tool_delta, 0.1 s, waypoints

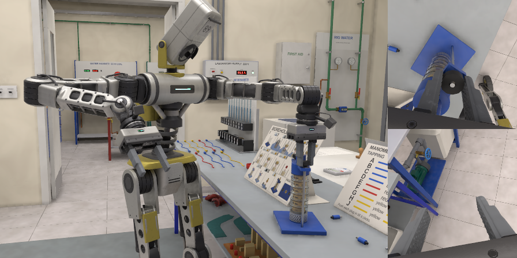R -101 219 862, 46 69 -55, -77 0 -64, 65. L 351 245 1059, 0 100 0, -95 0 -32, 28. Base. Camera 476, 0 13 99, 100 -1 0

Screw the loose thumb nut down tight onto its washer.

R500500500 L500500500500500500485 B500500500
